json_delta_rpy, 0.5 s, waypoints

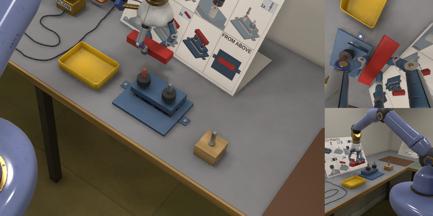R 626 -51 105, -1 0 -100, 100 2 -1, 39, tips 0 -32 146, 21 14 145, -21 13 145. Base. Camera -217 -631 1104, 53 33 -78, 60 -79 8

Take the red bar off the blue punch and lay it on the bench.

{"arm": {"position": {"x": 36.7, "y": 35.2, "z": -76.4}, "rotation": {"roll": 0.2, "pitch": -0.5, "yaw": 0.0}, "grip": 0.17, "thumb": {"thumb_x": 0.0, "thumb_y": 10.1, "thumb_z": -2.8}, "index": {"index_x": -2.0, "index_y": -8.0, "index_z": -2.0}, "middle": {"middle_x": 1.0, "middle_y": -6.0, "middle_z": -1.0}}, "base": {"forward": 0.2, "left": 0.0, "turn_left": 0.0}}
